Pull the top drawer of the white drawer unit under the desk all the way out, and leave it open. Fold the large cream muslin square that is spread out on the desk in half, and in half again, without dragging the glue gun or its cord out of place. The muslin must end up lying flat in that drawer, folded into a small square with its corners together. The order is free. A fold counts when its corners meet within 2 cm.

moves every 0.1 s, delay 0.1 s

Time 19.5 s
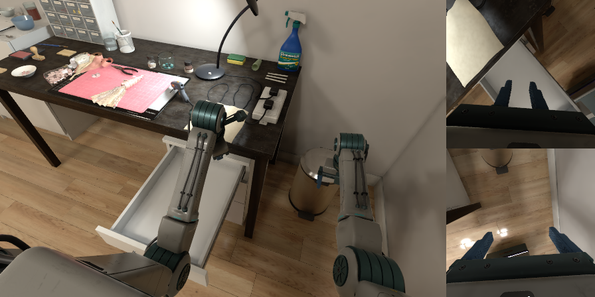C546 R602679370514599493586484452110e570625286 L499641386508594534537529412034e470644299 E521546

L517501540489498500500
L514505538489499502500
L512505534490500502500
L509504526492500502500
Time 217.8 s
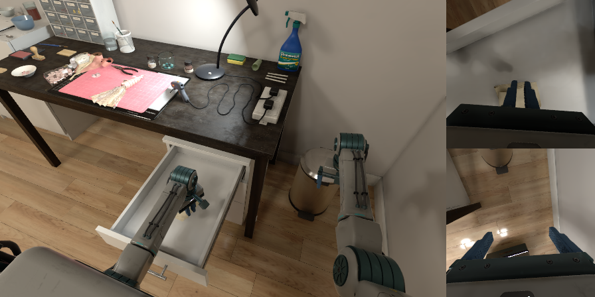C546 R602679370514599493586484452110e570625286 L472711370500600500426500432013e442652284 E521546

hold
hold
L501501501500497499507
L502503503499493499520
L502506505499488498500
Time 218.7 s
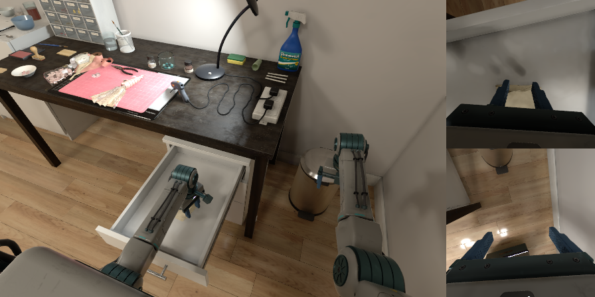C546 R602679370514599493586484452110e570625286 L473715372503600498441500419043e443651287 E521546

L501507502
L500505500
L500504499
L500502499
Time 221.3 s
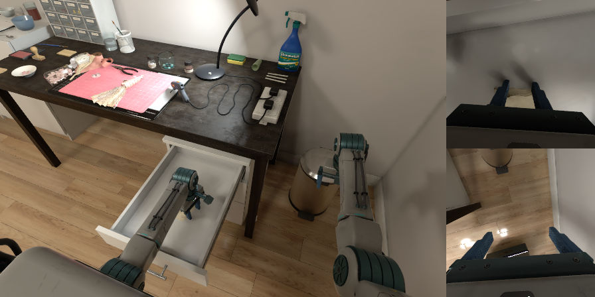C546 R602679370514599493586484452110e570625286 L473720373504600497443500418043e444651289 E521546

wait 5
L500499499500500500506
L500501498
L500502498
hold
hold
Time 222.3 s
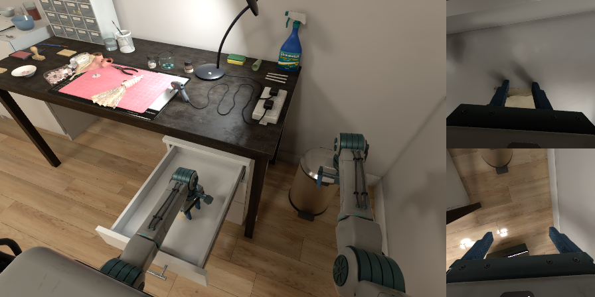C546 R602679370514599493586484452110e570625286 L473720373504600497443500418049e444651289 E521546

hold
L500502498500500500507
L499502497
L498501496
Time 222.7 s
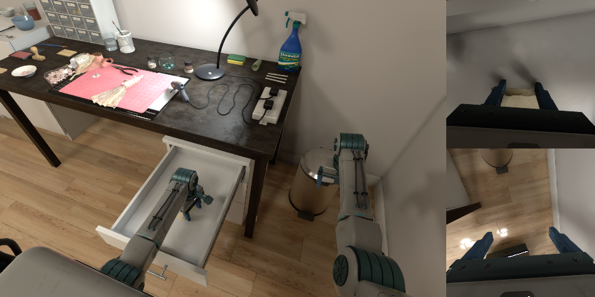C546 R602679370514599493586484452110e570625286 L473720373504600498443500418056e444651289 E521546

L498501496500500500497
L498501496
L498501497499500500509
L499501497499500500490
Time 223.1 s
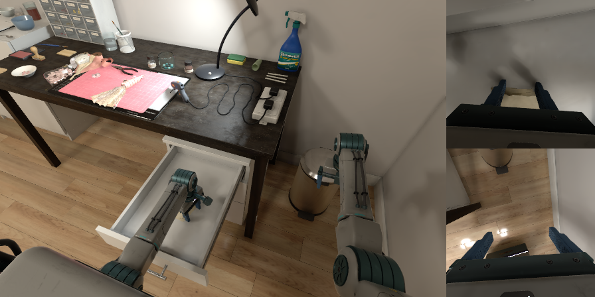C546 R602679370514599493586484452110e570625286 L473720372504600498443501418056e443651288 E521546

L499501498499500500505
hold
hold
L500501499500500500510
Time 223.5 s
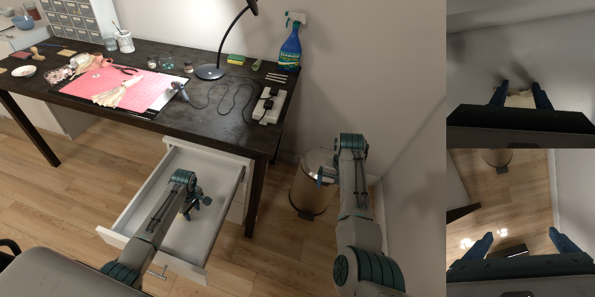C546 R602679370514599493586484452110e570625286 L472720372504600498443500418056e443651288 E521546

hold
hold
L500501499500500500491
hold
L500501499499500500494
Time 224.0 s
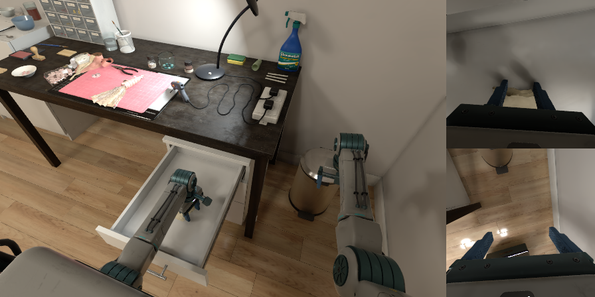C546 R602679370514599493586484452110e570625286 L472720372504600498443501418050e443651288 E521546

L501501500
hold
L502501501
L502501502
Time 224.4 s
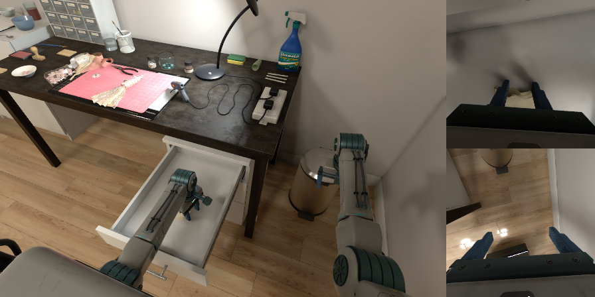C546 R602679370514599493586484452110e570625286 L472720372504600498443500418043e443651288 E521546

hold
L501501501
hold
hold
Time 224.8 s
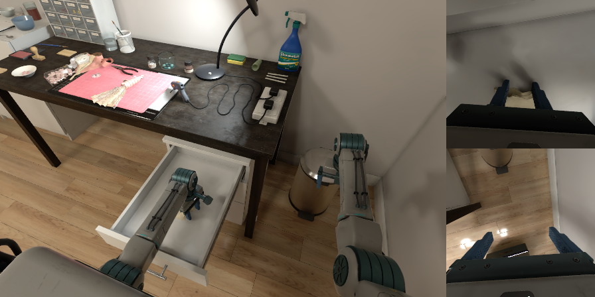C546 R602679370514599493586484452110e570625286 L473720373504600497443500418043e443651289 E521546

hold
L501499499
L501497499
L501495499
L501493499
L501492498
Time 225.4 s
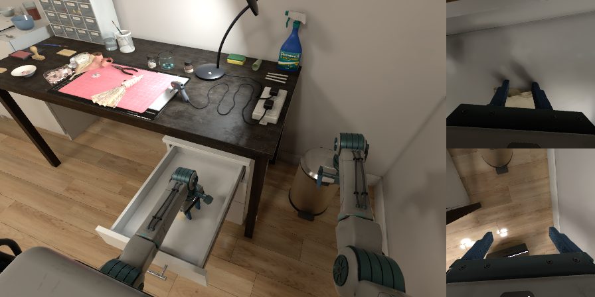C546 R602679370514599493586484452110e571625286 L473719373504600497443500418044e444651289 E521546

L501494498
L501496499
hold
hold
hold
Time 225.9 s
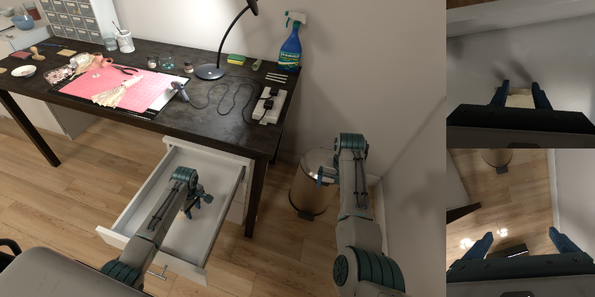C546 R602679370514599493586484452110e570625286 L474718373504600497443500418044e444651289 E521546

L501496501501500501495
L503494503501500501483
L504491505502500502500
L504489506502500502477
L504490506502500503500
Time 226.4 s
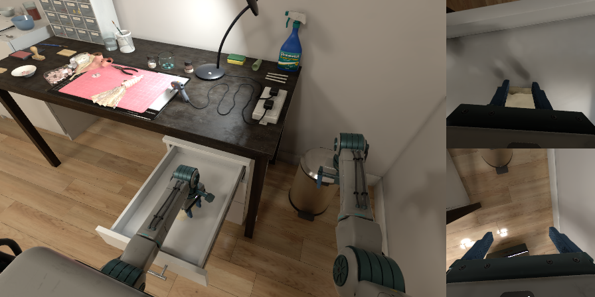C546 R602679370514599493586484452110e570625286 L474716374503600498443500418035e445651289 E521546

L504491505
hold
hold
hold
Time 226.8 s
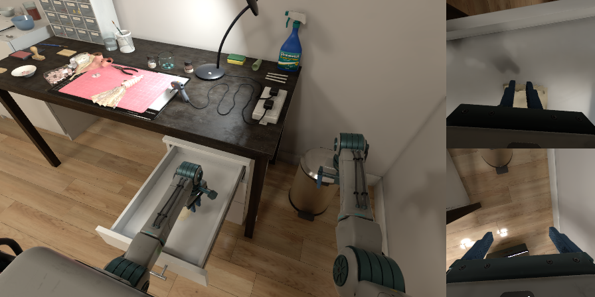C546 R602679370514599493586484452110e570625286 L476713376501600500443500418021e447650290 E521546

L499500497500501499506
L497503495499502498516
L495506493498502498500
L494507494498502498500
L495508495499501498500
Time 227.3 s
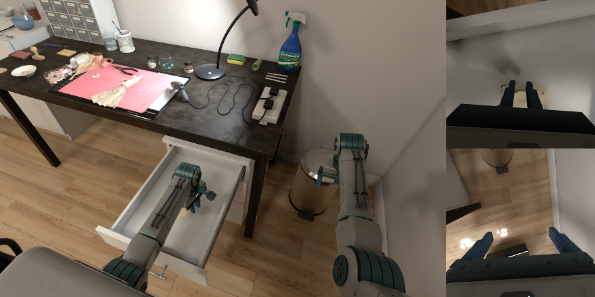C546 R602679370514599493586484452110e570625286 L475715374502600499442500419027e445651289 E521546

L497508497
L499506498
L500504499
hold
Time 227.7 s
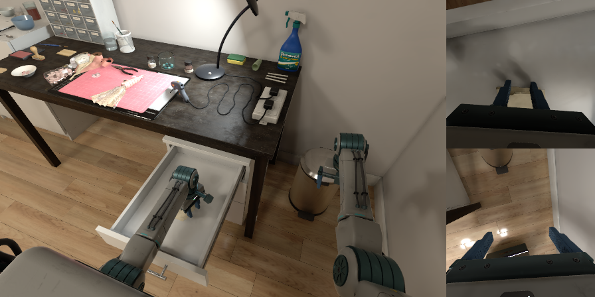C546 R602679370514599493586484452110e571625286 L474718373504600498441500419037e444651289 E521546

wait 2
L500499499
L499500499
L499502499
L499503500
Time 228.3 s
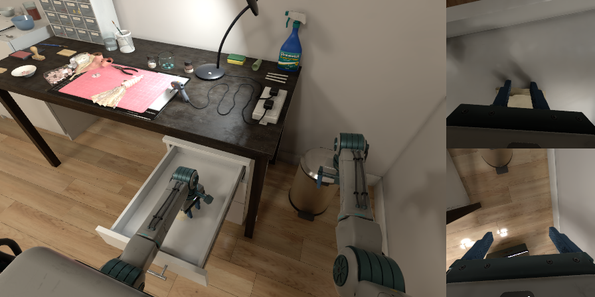C546 R602679370514599493586484452110e570625286 L474719373504600498441501419037e444651289 E521546

L500503500
L501503500
L501502499500500500497
L500502499500500500509
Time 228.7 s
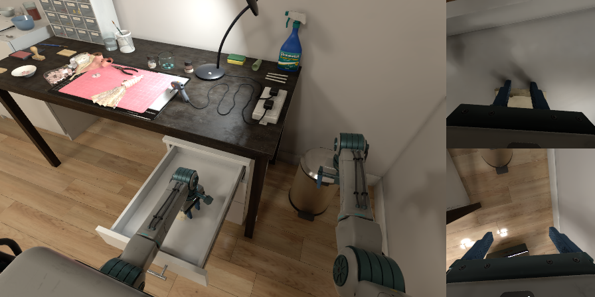C546 R602679370514599493586484452110e570625286 L473720374504600498441500419037e444651290 E521546

hold
hold
hold
hold
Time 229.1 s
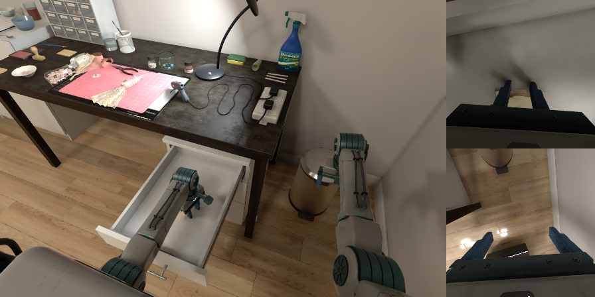C546 R602679370514599493586484452110e570625286 L473720374503600497441500419036e444651290 E521546

hold
L500501499502500498500
L500501499504500496500
L500501499504499496500
L500501499503498498500
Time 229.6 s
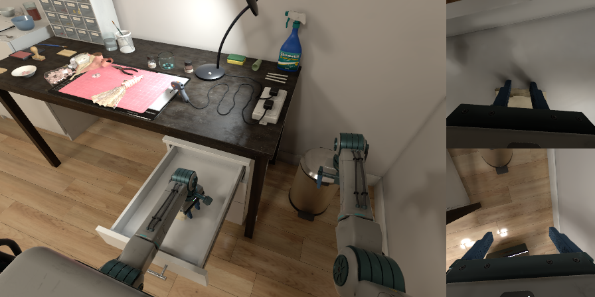C546 R602679370514599493586484452110e570625286 L473720374506600500441504419036e443651289 E521546

L500502499500498500500
L500502499498499501500
L500502499497500502500
L500502499497500502500
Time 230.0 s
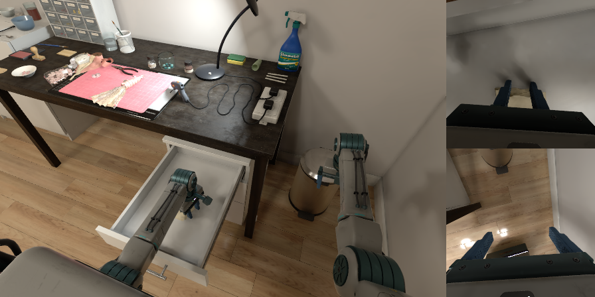C546 R602679370514599493586484452110e570625286 L473720374506600500443503418036e443651288 E521546

hold
hold
hold
L500502499499500500500
hold
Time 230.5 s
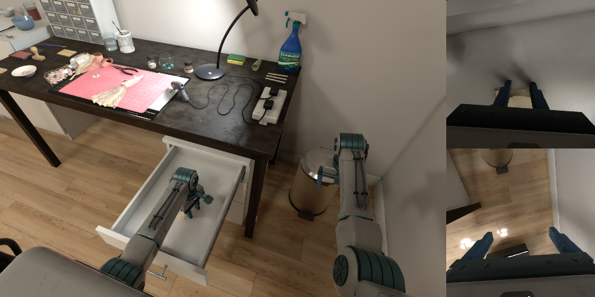C546 R602679370514599493586484452110e570625286 L473720374504600498443500418036e444651290 E521546

L500502499499500501500
hold
hold
hold
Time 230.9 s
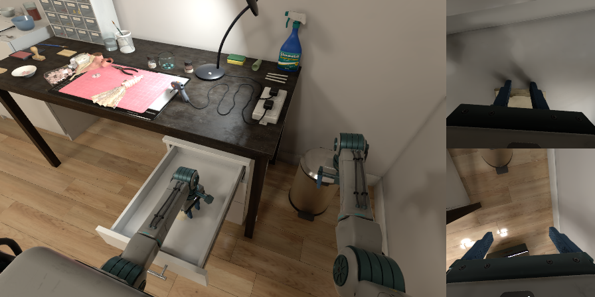C546 R602679370514599493586484452110e570625286 L473720374503600497443499418036e445650291 E521546

L500502499500500499507
L500502498500500499513
L499502497
L498502496
L497502496
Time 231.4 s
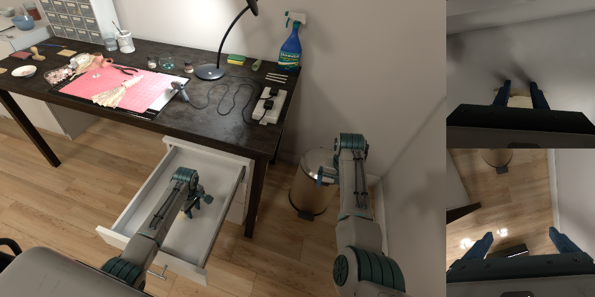C546 R602679370514599493586484452110e570625286 L473720374504600497443500418047e444650290 E521546

L497502495
hold
hold
hold
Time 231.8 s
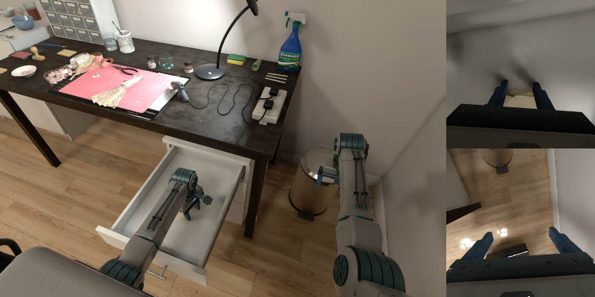C546 R602679370514599493586484452110e570625286 L472720373504600497443500418048e443651289 E521546

hold
L500499500500500500500
hold
hold
L500499499
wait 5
L500500499499500501506
L499502498
L499502497499500501500
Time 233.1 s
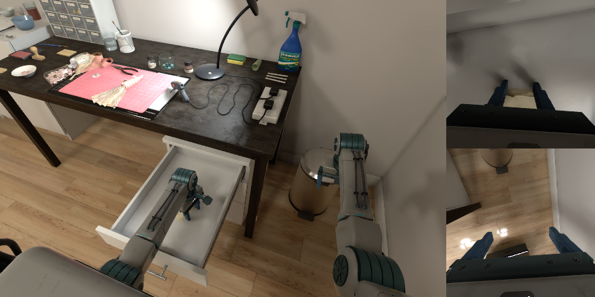C546 R602679370514599493586484452110e570625286 L472720373503600497443499418049e443651289 E521546

hold
L499502497
L499502496
hold
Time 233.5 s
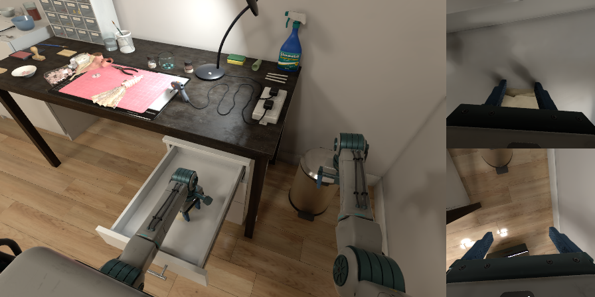C546 R602679370514599493586484452110e570625286 L472720373503600497443499418055e444651289 E521546

hold
hold
hold
L500498498499500500500
L500494497500500499500
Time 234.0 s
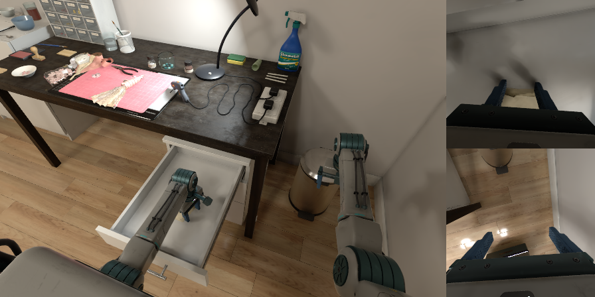C546 R602679370514599493586484452110e570625286 L472720372503600497443499418055e443651289 E521546

L500489498501498498500
L500486499503495498492
L500488499503492498494
L499493498503491499500
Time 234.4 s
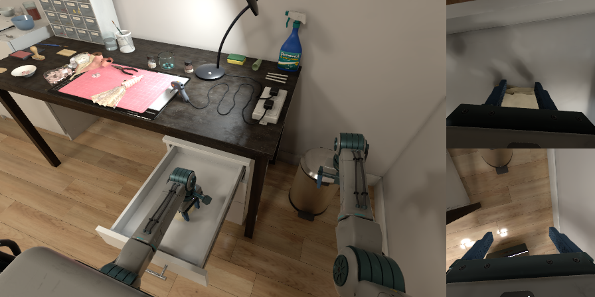C546 R602679370514599493586484452110e571625286 L472717371505600499446502416055e442651287 E521546

L498497498502492499500
L498498498501495500500
L499498498500497500500
hold
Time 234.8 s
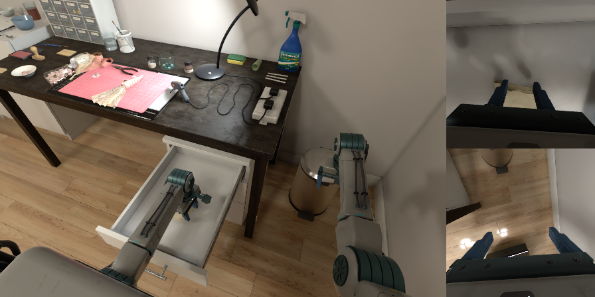C546 R602679370514599493586484452110e570625286 L472716371506600501453504412049e440652284 E521546

L500499499
hold
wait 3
L498497500500494500486
L496496500500487500478
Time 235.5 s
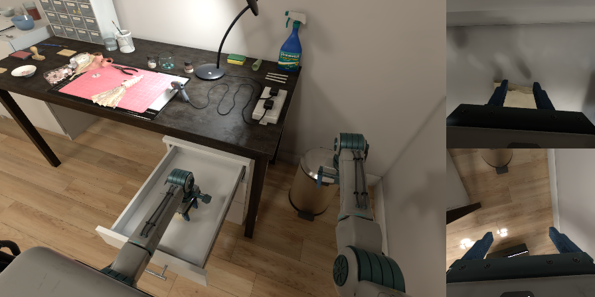C546 R602679370514599493586484452110e571625286 L472716371506600501454504411049e440652284 E521546

L494497499500482500500
L494498498500481500500
L495500498500481500500
L496502498499483500500
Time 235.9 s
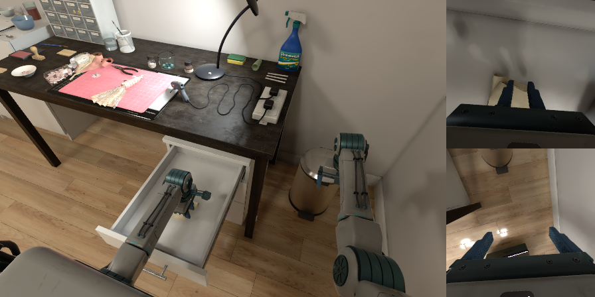C546 R602679370514599493586484452110e571625286 L470715371506600502468504405027e438652284 E521546

L498504498499488500500
L499505499499493500500
L500506500
L500506500
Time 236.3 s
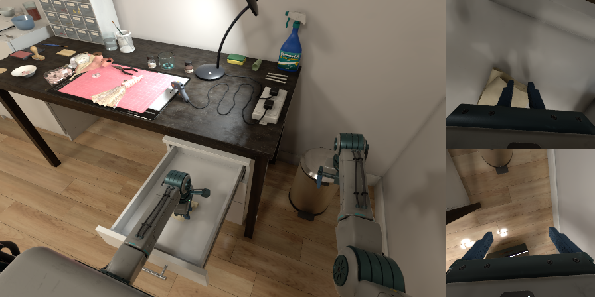C546 R602679370514599493586484452110e571625286 L469717370505600502488502401027e438652284 E521546

L500506499
L500505499
L500503499
L500502499
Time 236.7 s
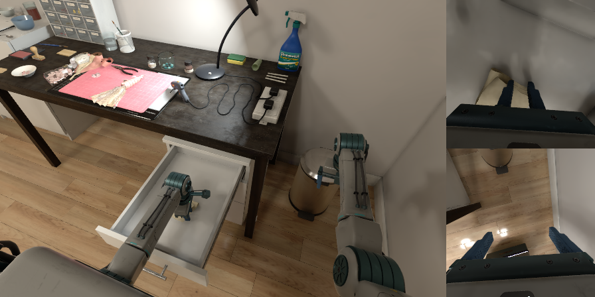C546 R602679370514599493586484452110e571625286 L469720370505600502488502401027e438652284 E521546

hold
L500501499
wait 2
L500502500500500500506
L500502500500500500511
L500502501
L500502501
L501501502
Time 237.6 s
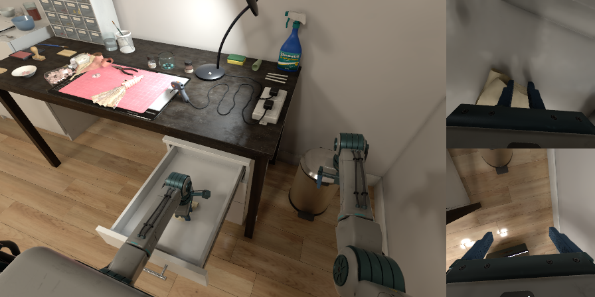C546 R602679370514599493586484452110e570625287 L469720371505600502488503401026e438652285 E521546

L500501502
hold
hold
L500501500
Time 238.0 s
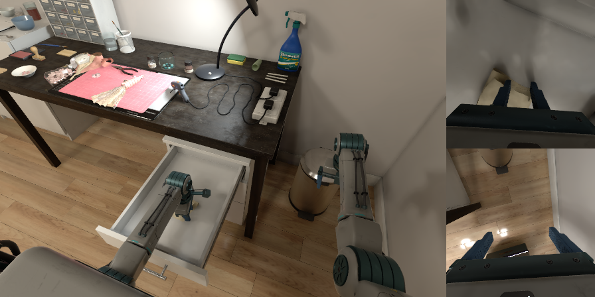C546 R602679370514599493586484452110e570625286 L469720372505600502488503401037e439652285 E521546

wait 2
L500498499
L500495499500500500492
L500489500
L499484500500499500490
L495484501499494501500
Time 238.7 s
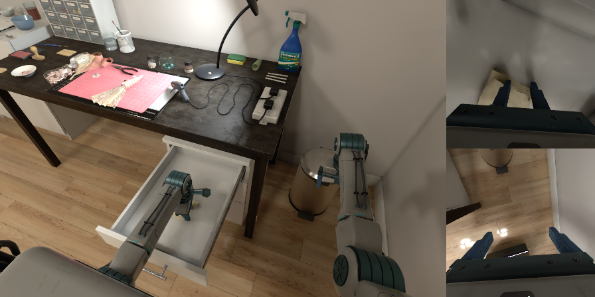C546 R602679370514599493586484452110e571625286 L469719372505600502489502401038e439651285 E521546

L490487502498489502500
L486493502496485503486
L484496502496484503500
L486499501497486503500
